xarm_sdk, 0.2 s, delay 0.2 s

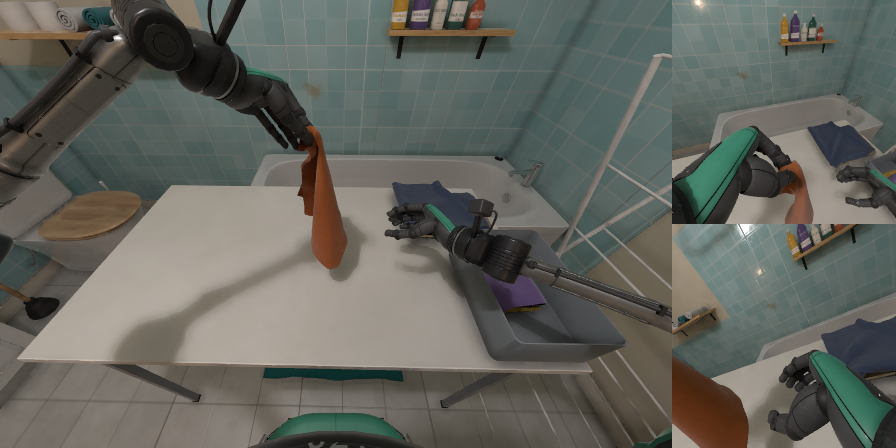R 489 -129 198, 25 87 -43, 96 -26 2, 41, tips 15 19 124, 21 75 125, 4 75 125, -12 76 122, -27 77 110. L 501 49 398, -1 -57 -82, -100 1 1, 0, tips 15 -40 125, 22 -53 127, 8 -52 125, -12 -47 122, -28 -49 110. Base. Head 0 41. Camera 110 0 573, 71 0 -70, 0 -100 0
right.set_servo_cartesian([489.1, -129.4, 198.0, 177.0, -64.2, 77.4])
right.set_gripper_position(366)
right.move_thumb(15.1, 18.8, 124.1)
right.move_index(20.7, 75.4, 125.3)
right.move_middle(4.2, 74.7, 125.1)
right.move_ring(-12.3, 76.0, 121.7)
right.move_little(-27.3, 77.5, 109.5)
left.set_servo_cartesian([501.5, 49.4, 398.2, 179.3, -34.8, -90.2])
left.set_gripper_position(0)
left.move_thumb(15.4, -40.1, 124.7)
left.move_index(21.7, -53.2, 126.5)
left.move_middle(8.4, -51.6, 125.2)
left.move_ring(-12.3, -47.4, 122.0)
left.move_little(-27.9, -48.6, 109.5)
base.move(0.0, 0.0, 0.0)
head.move(-0.1, 41.3)

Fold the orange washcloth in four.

right.set_servo_cartesian([489.3, -129.3, 197.9, 177.0, -64.2, 77.4])
right.set_gripper_position(368)
right.move_thumb(15.4, 18.3, 124.0)
right.move_index(20.7, 75.5, 125.3)
right.move_middle(4.2, 74.8, 125.1)
right.move_ring(-12.3, 76.1, 121.7)
left.set_servo_cartesian([501.5, 49.5, 398.3, 179.3, -34.8, -90.1])
left.move_thumb(21.5, -84.5, 97.6)
left.move_index(18.1, -24.6, 112.0)
left.move_middle(4.8, -38.7, 118.0)
left.move_ring(-12.3, -47.3, 122.0)
left.move_little(-27.8, -48.6, 109.5)
base.move(0.0, 0.1, 0.0)
